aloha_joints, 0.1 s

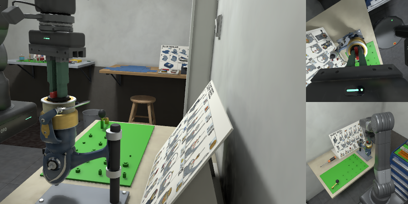R joints 26 32 83 0 65 83, 476 -272 253, -1 0 -100, -95 32 1, 10. Torso joints 471. Base. Camera 747 -768 373, -13 96 -25, 99 15 5
[0.445, 0.567, 1.442, -0.007, 1.140, 1.453, 0.10, 0.471, 0.000, 0.000, 0.000]

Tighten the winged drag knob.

[0.446, 0.565, 1.445, -0.009, 1.132, 1.440, 0.06, 0.471, 0.000, 0.000, 0.000]
